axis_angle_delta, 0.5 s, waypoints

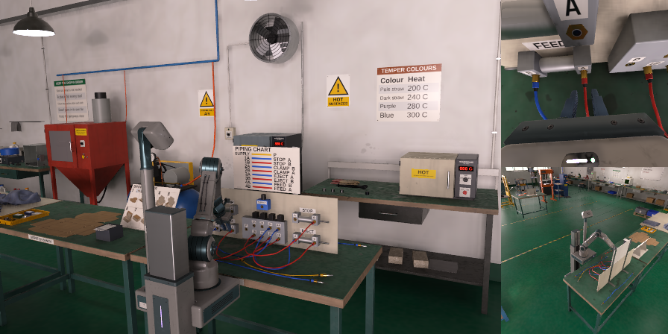R 602 220 908, 50 0 -87, 0 -100 0, 26. Base. Camera -1316 -1062 1625, 85 50 -16, 50 -87 -3

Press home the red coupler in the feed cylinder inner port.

position: 0.0 -0.1 -1.3; rotation: 0.07 0.87 0.48 0.1; gripper: 1.6
base: 0.0 0.0 0.0
